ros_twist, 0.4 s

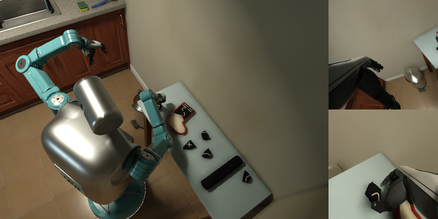R 542 -4 845, 0 -1 -100, 95 -32 1, 38, tips 15 10 124, 15 83 126, 6 44 74. L 431 368 1130, 0 0 -100, -100 0 0, 96, tips 15 12 123, 21 -106 124, 4 -106 125. Base. Camera -112 -418 2055, 45 25 -86, 58 -82 6

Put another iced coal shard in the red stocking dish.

right_twist: {linear: {x: 0.006, y: 0.006, z: -0.043}, angular: {x: 0.01, y: 0.02, z: 0.00}}
right_gripper: {position: 0.029}
right_thumb: {thumb_x: 0.000, thumb_y: 0.013, thumb_z: 0.000}
right_index: {index_x: 0.000, index_y: -0.014, index_z: 0.000}
right_middle: {middle_x: 0.000, middle_y: -0.001, middle_z: -0.004}
left_twist: {linear: {x: 0.000, y: 0.000, z: 0.000}, angular: {x: 0.00, y: 0.00, z: 0.00}}
left_gripper: {position: 0.096}
left_thumb: {thumb_x: 0.000, thumb_y: 0.000, thumb_z: 0.000}
left_index: {index_x: 0.000, index_y: 0.000, index_z: 0.000}
left_middle: {middle_x: 0.000, middle_y: 0.000, middle_z: 0.000}
cmd_vel: {linear: {x: 0.000, y: 0.000}, angular: {z: 0.000}}
